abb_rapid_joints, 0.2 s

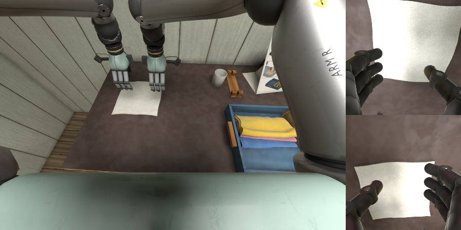R joints 118 -7 -119 71 -68 37 -9, 563 66 952, -2 0 -100, -100 4 2, 64, tips 0 -41 145, 23 40 147, 0 40 147, -23 40 147. L joints 123 29 -126 93 -71 28 -34, 573 219 953, -2 0 -100, 100 -5 -2, 64, tips 0 41 145, 23 -40 147, 0 -40 147, -23 -40 147. Torso joints 656. Base. Head 0 58. Camera 125 4 1367, 52 0 -85, 0 -100 0
T_ROB_R: MoveAbsJ [117.9,-7.2,-118.6,71.4,-68.1,36.8,-8.9], vmax, fine, tool0;
T_ROB_R: g_MoveTo 63.6;
T_ROB_R: Set_thumb [0.0,-41.5,145.1];
T_ROB_R: Set_index [23.0,39.7,146.6];
T_ROB_R: Set_middle [0.0,39.8,146.7];
T_ROB_R: Set_ring [-23.0,39.9,146.6];
T_ROB_L: MoveAbsJ [123.0,29.4,-126.0,92.5,-71.4,28.3,-34.3], vmax, fine, tool0;
T_ROB_L: g_MoveTo 63.6;
T_ROB_L: Set_thumb [0.0,41.5,144.9];
T_ROB_L: Set_index [23.0,-39.6,146.7];
T_ROB_L: Set_middle [0.0,-39.8,146.8];
T_ROB_L: Set_ring [-23.0,-39.6,146.8];
Set_torso [655.9];
Set_base [0.0,0.0,0.0];
Set_head [0.0,58.1];

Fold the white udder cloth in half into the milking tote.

T_ROB_R: MoveAbsJ [118.0,-7.0,-118.5,71.8,-68.0,36.7,-8.8], vmax, fine, tool0;
T_ROB_R: g_MoveTo 64.3;
T_ROB_R: Set_thumb [0.0,-41.9,145.1];
T_ROB_R: Set_index [23.0,40.0,146.7];
T_ROB_R: Set_middle [0.0,40.2,146.7];
T_ROB_R: Set_ring [-23.0,40.3,146.6];
T_ROB_L: MoveAbsJ [123.1,29.4,-125.9,92.7,-71.4,28.2,-34.2], vmax, fine, tool0;
T_ROB_L: g_MoveTo 64.3;
T_ROB_L: Set_thumb [0.0,41.9,145.0];
T_ROB_L: Set_index [23.0,-40.0,146.8];
T_ROB_L: Set_middle [0.0,-40.2,146.9];
T_ROB_L: Set_ring [-23.0,-40.0,146.8];
Set_base [14.9,32.3,0.0];
